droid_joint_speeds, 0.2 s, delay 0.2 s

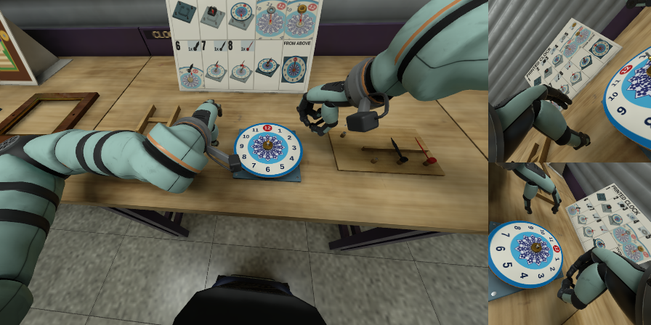R joints 133 75 -95 123 102 -61 63, 531 -95 75, 0 -1 -100, 80 59 -1, 1, tips 15 28 91, 15 47 92, 5 36 57. L joints 85 56 -53 139 71 -134 133, 546 113 46, 45 2 -89, -89 -3 -45, 60, tips 13 -3 104, 18 -75 105, 4 -75 105. Torso joints 79. Base. Camera 272 9 328, 54 8 -84, 10 -99 -4

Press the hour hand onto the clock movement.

[0.15, -0.20, -0.06, -0.17, 0.45, 0.24, -0.91, 1.00, 0.000, 0.000, 0.000, 0.000, 0.000, 0.000, 0.000, 0.000, 0.000, 0.08, 0.02, 0.04, 0.02, 0.13, -0.08, 0.05, 0.26, 0.000, 0.000, 0.000, 0.000, 0.000, 0.000, 0.000, 0.000, 0.000, -0.017, 0.000, 0.000, 0.00]
